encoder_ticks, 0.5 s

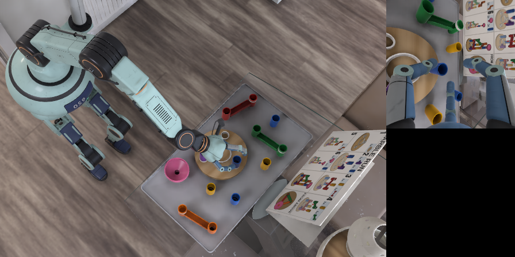R joints -4 43 90 102 24 -66, 684 148 886, 61 44 -66, 78 -50 38, 58, tips 0 -37 147, 31 18 146, -32 19 147. Torso joints 252. Camera 863 -337 2277, -24 31 -92, 79 61 1
2006,2534,3068,3210,2321,1293,58,0,-37,147,31,18,146,-32,19,147,252

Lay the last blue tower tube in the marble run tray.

1997,2583,3027,3236,2315,1273,46,0,-28,147,24,14,146,-24,14,147,252
